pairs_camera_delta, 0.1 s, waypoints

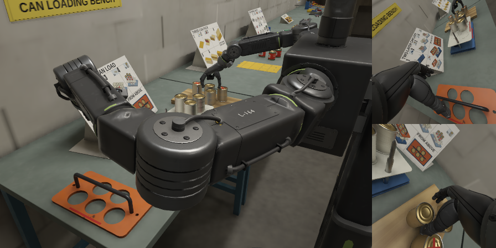R 122 -185 1305, 1 88 48, -96 -12 24, 66, tips 13 0 105, 20 79 105, 5 79 105, -8 33 55, -18 33 50. L -211 18 681, 1 87 49, 21 47 -86, 81, tips 13 10 103, 18 -89 104, 3 -90 105, -11 -90 102, -24 -88 86. Base. Camera 587, -1 -87 -49

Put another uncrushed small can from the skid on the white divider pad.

R: position x=+0 y=+28 z=+11 rotation rx=-0.1 ry=-0.3 rz=-0.3 thumb thumb_x=+1 thumb_y=+2 thumb_z=+0 index index_x=+0 index_y=+0 index_z=+0 middle middle_x=+0 middle_y=+0 middle_z=+0 little little_x=+0 little_y=+0 little_z=+0 | L: position x=+0 y=+0 z=-1 rotation rx=+0.0 ry=-0.2 rz=-0.1 | base forward=+0 left=+0 turn_left=+0.0
